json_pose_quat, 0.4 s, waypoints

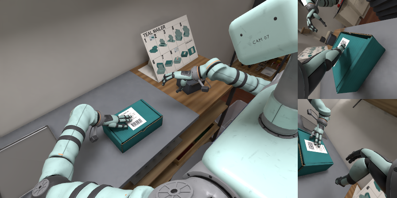R 428 -204 1025, 38 23 -90, 77 47 44, 60, tips 12 3 104, 18 75 105, 3 75 105. L 504 80 903, 16 -8 -98, 20 98 -5, 25, tips 47 -87 62, 23 -120 81, 4 -130 85. Base. Camera 23 332 1575, 52 -51 -68, -70 -71 0
{"right": {"position": [0.428, -0.204, 1.025], "rotation": [0.112, 0.477, 0.849, 0.199], "gripper": 0.060, "thumb": [0.012, 0.003, 0.104], "index": [0.018, 0.075, 0.105], "middle": [0.003, 0.075, 0.105]}, "left": {"position": [0.504, 0.080, 0.903], "rotation": [0.086, 0.097, 0.991, -0.032], "gripper": 0.025, "thumb": [0.047, -0.087, 0.062], "index": [0.023, -0.120, 0.081], "middle": [0.004, -0.130, 0.085]}, "base": [0.000, 0.000, 0.000]}

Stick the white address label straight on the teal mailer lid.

{"right": {"position": [0.429, -0.204, 1.025], "rotation": [0.112, 0.478, 0.848, 0.198], "index": [0.018, 0.076, 0.105], "middle": [0.003, 0.076, 0.105]}, "left": {"position": [0.505, 0.080, 0.910], "rotation": [0.087, 0.101, 0.991, -0.015], "gripper": 0.018, "thumb": [0.046, -0.087, 0.062], "index": [0.024, -0.115, 0.086], "middle": [0.006, -0.121, 0.094]}}
